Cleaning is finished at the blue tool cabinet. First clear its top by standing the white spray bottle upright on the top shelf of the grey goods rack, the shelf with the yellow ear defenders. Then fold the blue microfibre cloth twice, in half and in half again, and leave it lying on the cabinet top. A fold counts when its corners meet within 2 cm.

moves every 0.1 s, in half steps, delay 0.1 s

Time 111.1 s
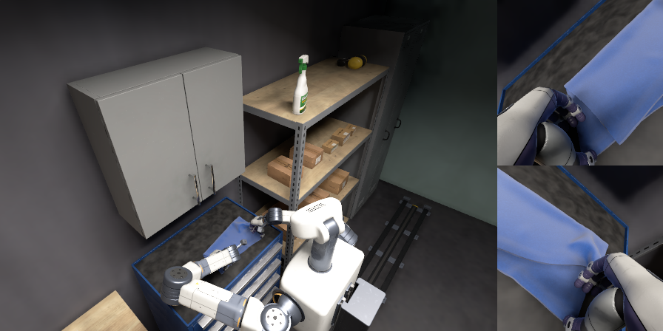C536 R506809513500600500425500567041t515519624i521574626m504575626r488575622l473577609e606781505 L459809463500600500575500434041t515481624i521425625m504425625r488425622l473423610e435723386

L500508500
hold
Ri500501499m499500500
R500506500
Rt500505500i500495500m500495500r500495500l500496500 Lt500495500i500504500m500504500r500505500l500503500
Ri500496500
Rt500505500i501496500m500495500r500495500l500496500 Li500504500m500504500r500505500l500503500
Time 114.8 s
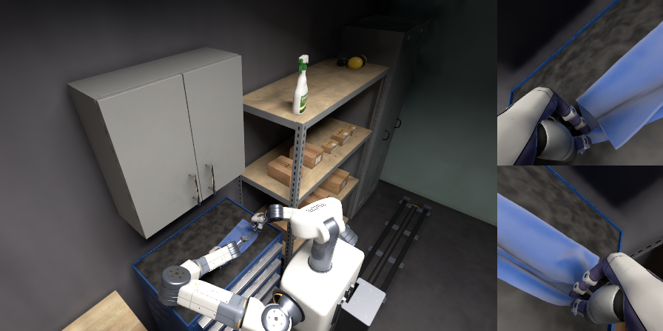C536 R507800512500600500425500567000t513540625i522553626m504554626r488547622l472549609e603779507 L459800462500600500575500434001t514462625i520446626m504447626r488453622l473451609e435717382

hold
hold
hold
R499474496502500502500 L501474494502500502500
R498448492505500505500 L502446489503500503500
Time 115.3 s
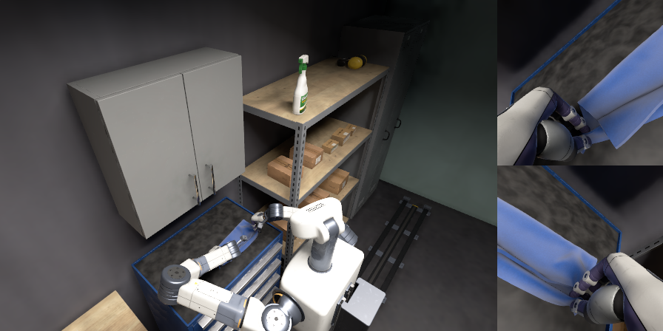C536 R507799512500600500425500567000t513540625i522553626m504554626r488547622l472549609e603779507 L460799461500600500575500433001t514462625i520446626m504447626r488453622l473451609e435716382

R497428488506500507500 L501428485505500505500
R499420486506500507500 L502422483506500507500e502452471
R499416486506500507500 L502416481506500507500e505448468
R501416485506500507500 L502416481506500507500e507450466
R500420484505500505500 L504420481506500507500e507456466
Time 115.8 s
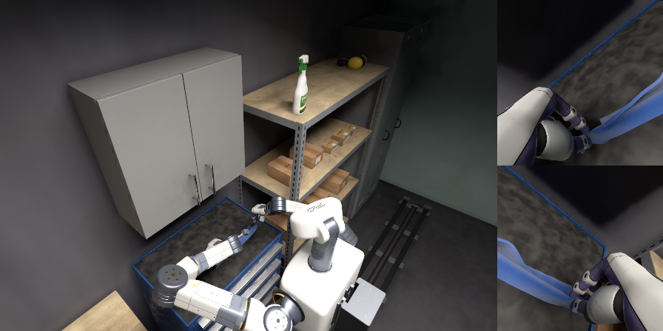C536 R506777508493600506426491566000t513540625i521553626m504554626r488547622l472549609e596774512 L460777457493600506574509434001t514462625i520446626m504447626r488453622l473451609e435703373

R502420483505500505500e464466522 L506420480506500507500e509456467
R506422480506500507500e476448528 L508422480506500507500e511458467
R508424480508500506500e487432534 L508424480506500507500e511462467
R510422479506500507500e489422533 L510422479506500507500e512462464
R512424479505500505500e492422528 L512424479505500505500e512464464
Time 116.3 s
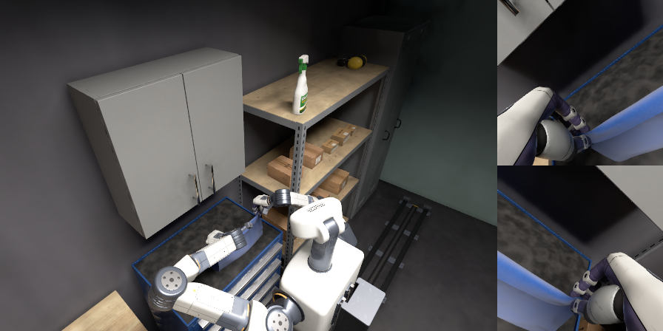C536 R507756503487598512427483566000t513541625i521553626m504554626r488547622l472549609e590760519 L461756452487598512574517435001t514462625i520446626m504447626r488453622l473451609e438693364

R512424479505500505500e494418526 L511424477506500507500e514464464
R510426479506500507500e495418522 L509426477506500507500e515466466
R508434482506500507500e497428515 L508436480503500505500e514474470
R509446484e498442511 L509448486503500503500e513480477
R505472493e501466506 L505472493
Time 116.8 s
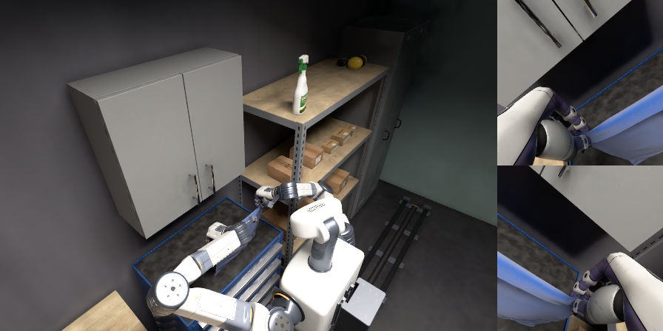C536 R510739499482597516428476565000t513541625i521553626m504555626r488547622l472549609e588743523 L464739447482597516572524435001t514462625i520446626m504447626r488453622l473451609e441686357

R502490500500500500500e503492503 L500490498
R498500502e500500500 L498500502500500500500
hold
hold
hold
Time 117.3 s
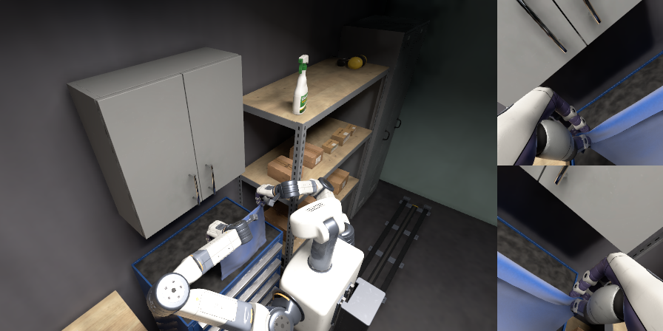C536 R510737498482597516428476565000t513541625i521553626m504555626r488547622l472549609e588739524 L464737447482597516572525435001t514462625i520446626m504447626r488453622l473451609e442684355

hold
hold
R500500500 L500500500
hold
hold
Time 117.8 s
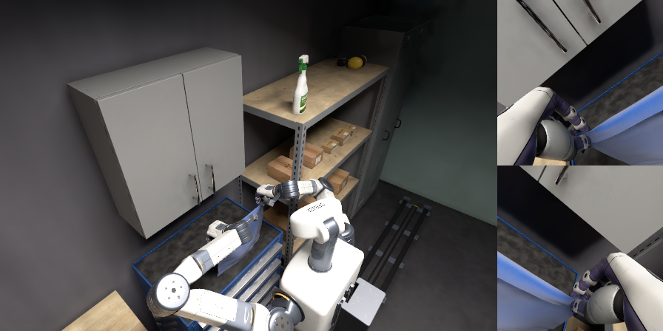C536 R510737498482597516428476565000t513541625i521553626m504555626r488547622l472549609e588739524 L464737447482597516572525435001t514462625i520446626m504447626r488453622l473451609e442684355

hold
hold
hold
hold
hold
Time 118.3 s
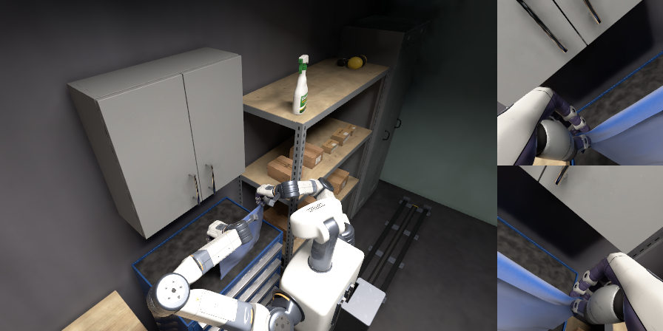C536 R510737498482597516428476565000t513541625i521553626m504555626r488547622l472549609e588739524 L464737446482597516572525435001t514462625i520446626m504447626r488453622l473451609e442684355

hold
hold
hold
hold
hold
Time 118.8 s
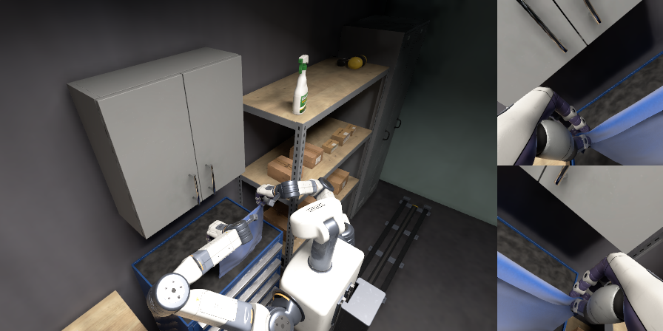C536 R510737498482597516428476565000t513541625i521553626m504555626r488547622l472549609e588739524 L464737446482597516572525435001t514462625i520446626m504447626r488453622l473451609e442684355

hold
hold
hold
hold
hold
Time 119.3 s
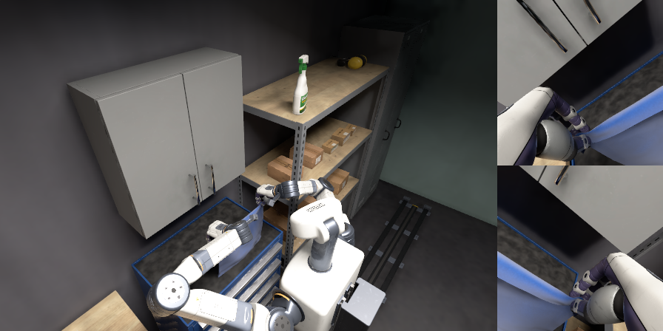C536 R510737498482597516428476565000t513541625i521553626m504555626r488547622l472549609e588739524 L464737446482597516572525435001t514462625i520446626m504447626r488453622l473451609e442684355

hold
hold
hold
hold
hold
